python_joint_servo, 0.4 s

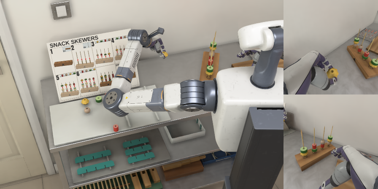R joints 74 56 -85 115 -117 36 -124, 536 -93 153, -3 48 -88, 94 32 14, 96, tips 15 -12 123, 21 106 124, 4 106 125, -13 107 122, -28 104 102. L joints 31 57 -13 101 80 -71 24, 561 310 193, -5 -50 -86, -99 10 0, 13, tips 15 -26 124, 15 -65 126, 6 -44 66, -10 -41 60, -21 -41 54. Torso joints 729. Base. Camera -840 372 1261, 72 3 -69, 2 -100 -1
right.servo_j([1.292, 0.979, -1.475, 2.012, -2.049, 0.635, -2.160])
right.gripper.move(0.096)
right.move_thumb(0.015, -0.012, 0.123)
right.move_index(0.021, 0.106, 0.124)
right.move_middle(0.004, 0.106, 0.125)
right.move_ring(-0.013, 0.107, 0.122)
right.move_little(-0.028, 0.104, 0.102)
left.servo_j([0.537, 0.992, -0.226, 1.771, 1.402, -1.246, 0.414])
left.gripper.move(0.013)
left.move_thumb(0.015, -0.026, 0.124)
left.move_index(0.015, -0.065, 0.126)
left.move_middle(0.006, -0.044, 0.066)
left.move_ring(-0.010, -0.041, 0.060)
left.move_little(-0.021, -0.041, 0.054)
torso.move(0.729)
base.move(0.000, 0.000, 0.000)

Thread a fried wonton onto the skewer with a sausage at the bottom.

right.servo_j([1.291, 0.980, -1.475, 2.012, -2.047, 0.633, -2.161])
left.servo_j([0.838, 0.778, -0.405, 1.579, 1.380, -1.375, 0.298])
left.gripper.move(0.000)
left.move_thumb(0.015, -0.034, 0.123)
left.move_index(0.016, -0.057, 0.124)
left.move_ring(-0.010, -0.041, 0.059)
